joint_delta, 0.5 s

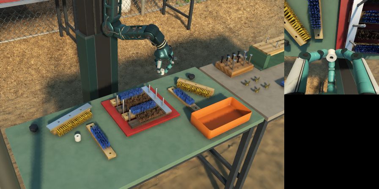R joints -13 -12 120 25 -77 141, 339 106 146, 0 0 -100, -60 -80 0, 24, tips 0 -21 151, 17 10 151, -17 10 151. Torso joints 835. Base. Camera 1287 -924 1044, -58 54 -61, 66 75 4

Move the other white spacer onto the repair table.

R370493370558591372485t500506498i492496496m508496496 B500500500
